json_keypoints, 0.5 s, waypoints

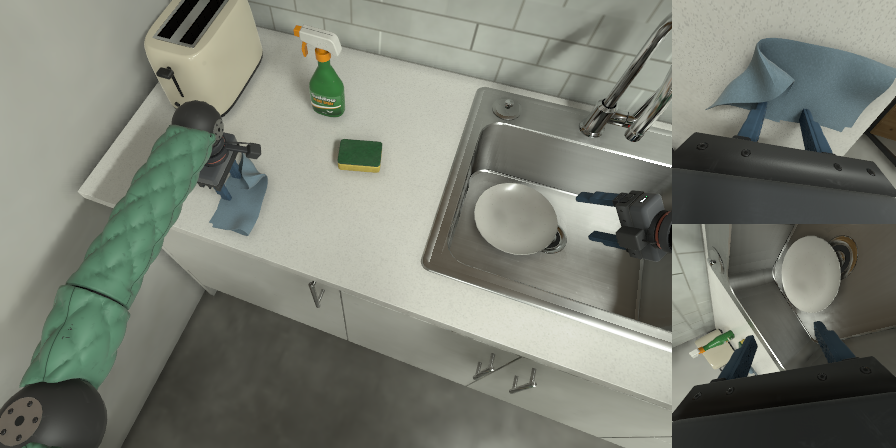R 610 -516 986, 69 18 -70, -68 -18 -71, 80. L 1018 88 926, 2 -2 -100, -76 64 -2, 46. Camera 441 34 1738, 43 -13 -89, -40 -92 -6
{"right": {"points": [527.4, -537.9, 1070.9, 643.7, -506.8, 1021.9, 575.5, -524.6, 950.9]}, "left": {"points": [1015.9, 89.9, 1045.7, 992.6, 109.4, 924.9, 1043.4, 66.6, 926.5]}}

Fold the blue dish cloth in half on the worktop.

{"right": {"points": [527.5, -538.6, 1070.7, 643.8, -507.0, 1021.9, 575.6, -524.4, 950.8]}, "left": {"points": [1017.7, 87.7, 1048.9, 996.7, 105.9, 927.9, 1044.8, 64.6, 930.0]}}
